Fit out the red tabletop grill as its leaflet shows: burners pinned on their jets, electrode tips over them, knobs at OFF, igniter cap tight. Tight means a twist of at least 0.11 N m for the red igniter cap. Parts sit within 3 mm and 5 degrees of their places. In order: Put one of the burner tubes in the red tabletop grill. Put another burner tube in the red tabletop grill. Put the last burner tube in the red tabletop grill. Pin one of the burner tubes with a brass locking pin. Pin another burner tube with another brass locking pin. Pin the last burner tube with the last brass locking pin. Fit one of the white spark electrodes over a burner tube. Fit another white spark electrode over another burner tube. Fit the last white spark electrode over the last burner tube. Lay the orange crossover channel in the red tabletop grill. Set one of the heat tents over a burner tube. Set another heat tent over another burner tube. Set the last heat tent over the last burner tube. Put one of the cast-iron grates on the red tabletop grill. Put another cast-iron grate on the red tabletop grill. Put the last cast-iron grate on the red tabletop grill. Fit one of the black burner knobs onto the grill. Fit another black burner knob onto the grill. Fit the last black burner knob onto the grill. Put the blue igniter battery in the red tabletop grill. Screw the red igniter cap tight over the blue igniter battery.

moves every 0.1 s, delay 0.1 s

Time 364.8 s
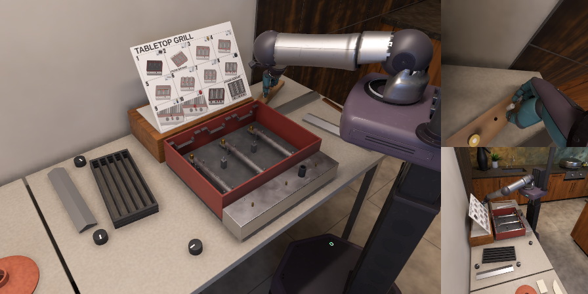C539 R552695587493600500502500600012t515528625i515566625m507544575r490541566l479539559e537600485

Rt500505500i500496500
Rt499505500i500496500
Rt500505500i500496500
Rt500505500i501496500
Rt500501499i500497500
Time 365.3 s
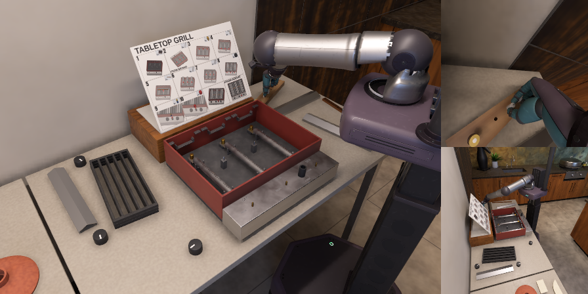C539 R552695587493600500502500600002t515536625i515561625m507544575r490541566l479539559e537600485

Rt500505498i500496499m499500499
Rt500506498i500495498m500500497r500500497l500500498
Rt501507498i501495498
Rm500500497l500500497
Rm500500497r500500497
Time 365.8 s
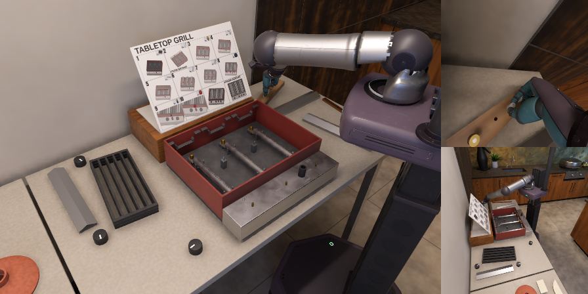C539 R552695587493600500502500600000t515537624i516560625m506544571r490541563l479539557e537600485

Rm500500497l500501498
hold
R501498499m500500497r500501498l500501499
R501496499
R501494499
R501494499
R501494499e499500498
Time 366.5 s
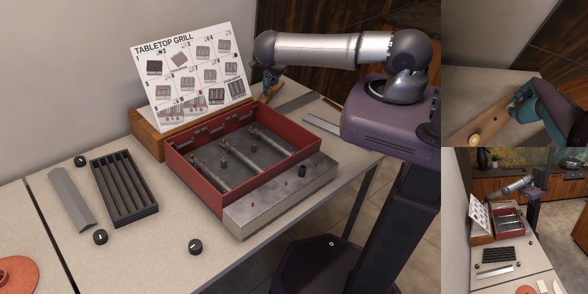C539 R552694587493600500503500600000t515537624i516560625m507544567r490542560l479540555e537599485

R501494499
R501494499
R501494499
R500493499
R500492499
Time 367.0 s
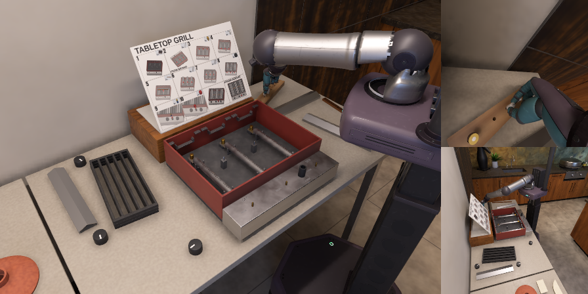C539 R552692587493600500502500600000t515537624i516560625m507544567r490542560l479540555e536598484

R501490499
R501489499
R501489499
R501491500
R501494500
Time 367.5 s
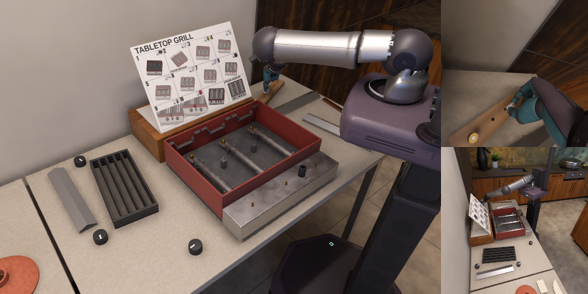C539 R552688586493600500502500600000t515537624i516560625m507544567r490542560l479540555e536595484

hold
R501498500
hold
hold
R506489498500498500500
R511479496500495500500
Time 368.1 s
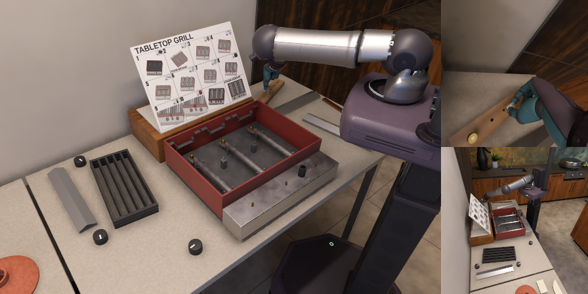C539 R552687587493600500502500600000t515537624i516560625m507544567r490542560l479540555e536595484

R515471495500493500500
R515468495500493500500e498488498
R515469495500493500500
R514470494500492500500
R510476488500488500500
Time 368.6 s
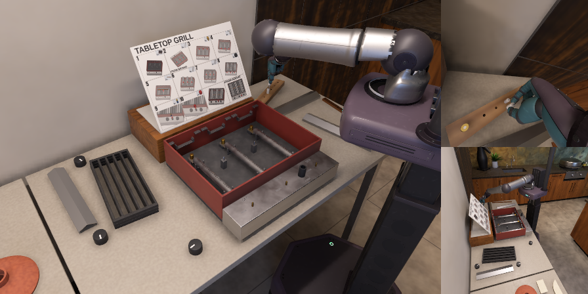C539 R557677585493600500495500600000t515537624i516560625m507544567r490542560l479540555e535591483

R506482481500484499500
R503487475501481499500
R502489472501480499500
R502490471501479499500
R502490471501479499500e496503490
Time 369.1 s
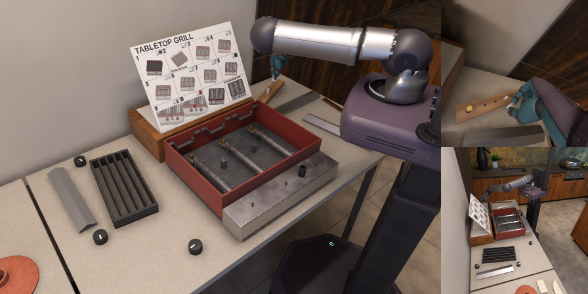C539 R559670578494600499474499597000t515537624i516560625m507544567r490542560l479540555e534588480

R502490472501479498500e496503490
R501489472501479498500e497503491
R500489471500479499500e497501492
R501489471500479499500
R501490471500479499500
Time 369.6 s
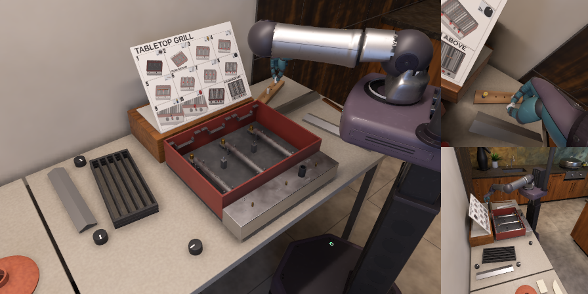C539 R559666566497600499447499585000t515537624i516560625m507544567r490542560l479540555e532589476

R501489471501479499500
R501490471500479499500
R500491471500479499500
R499493470500479499500e498502493
R496496469499478500500e498505493
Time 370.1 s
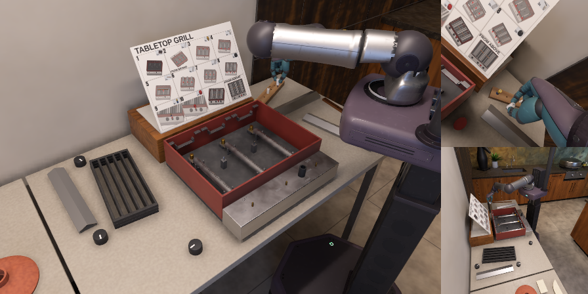C539 R559662555499600500425500566000t515537624i516560625m507544567r490542560l479540555e531588473

R495499467499478501500e498507492
R495500467498478502500
R495500467498478502500
R495500466498478501500
R494500466498477501500e498496494
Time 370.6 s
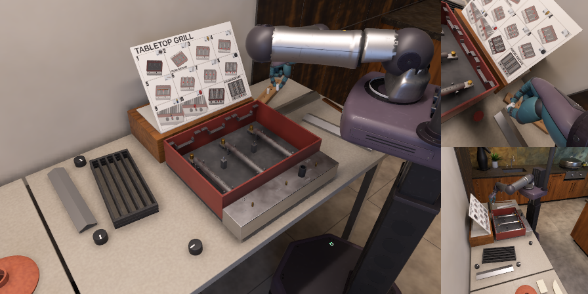C539 R557661542499600499408499540000t515537624i516560625m507544567r490542560l479540555e530590470

R494499466498477501500e498488495
R494499467498478502500e498481497
R493498468498478502500e500476498
R493499468498478502500e500475498
R494499470498478501500e500476497
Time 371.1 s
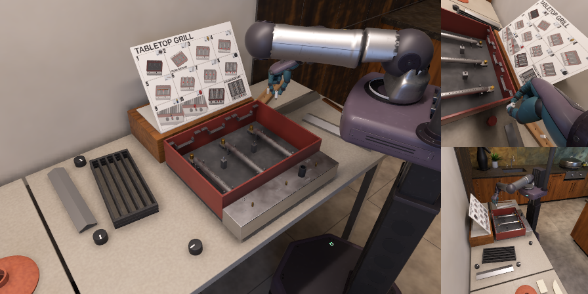C539 R554661528498600496401499510000t515537624i516560625m507544567r490542560l479540555e529585467

R496499477498484501500e500483497
Re500491499
hold
hold
R501500500500500500500
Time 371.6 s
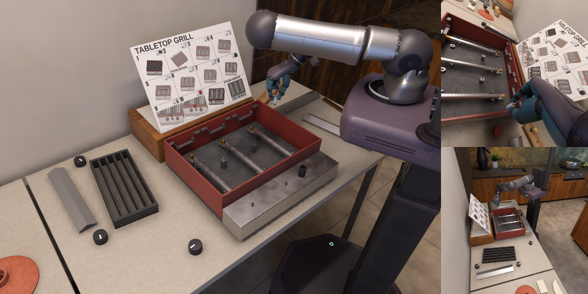C539 R552661520498600494401497490000t515537624i516560625m507544567r490542560l479540555e529579467

hold
R500499495500496500500e500495498
R498499485499490500500e501488497
R496499475499483501500e501481494
R494499469499479501500e501476492
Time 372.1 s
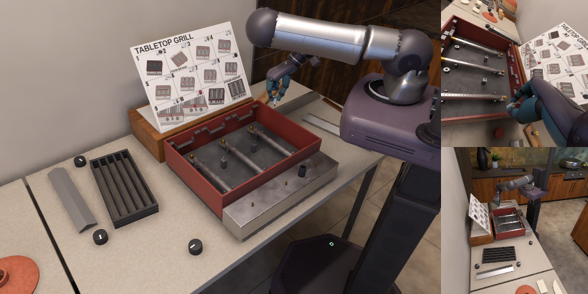C539 R551661516498600493402497481000t515537624i516560625m507544567r490542560l479540555e529576466

R494500467499478501500e501480489
R493500466498478501500e499488485
R493501464498478501500e499489482
R493501461498478501500e500484481
R494503458499478501500
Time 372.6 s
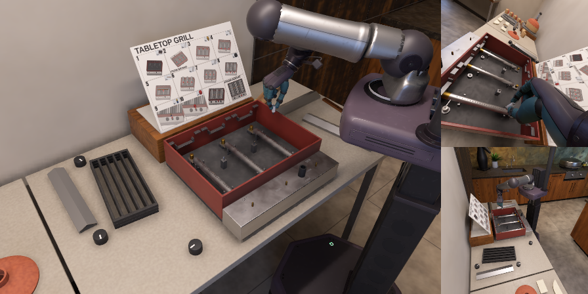C539 R548661504499600492411495455000t515537624i516560625m507544567r490542560l479540555e529571461

R495504457499479501500
R496504457499479501500
R496504457498479501500e498500467
R496504457498479501500e499501465
R496504457498479501500e500502464
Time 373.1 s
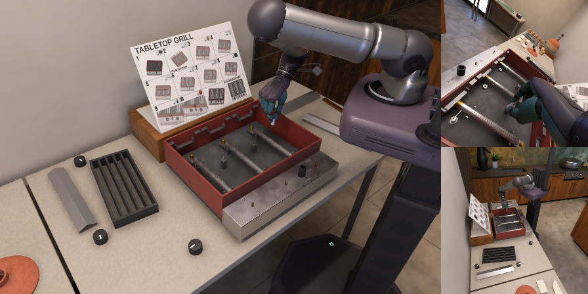C539 R546663485501599490430493429000t515537624i516560625m507544567r490542560l479540555e528567447

R495504458498479501500e501500463
R494503458499479501500e503499462
R494504458499479501500e505499461
R494505457499479501500e507499460
R497509462499483501500e506502467
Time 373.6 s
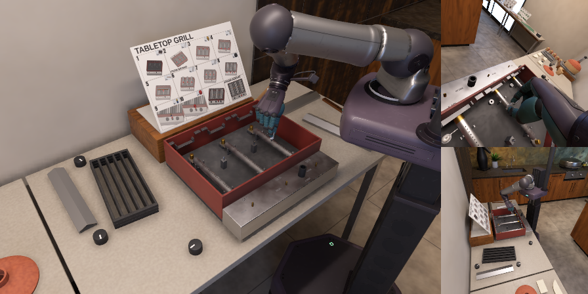C539 R543665467503599489454492412000t515537624i516560625m507544567r490542560l479540555e530567431

R501515473499489501500e503508480
R505521484e499523486
R507524492e498538484
R508524494e499547481
R507524494e501546481
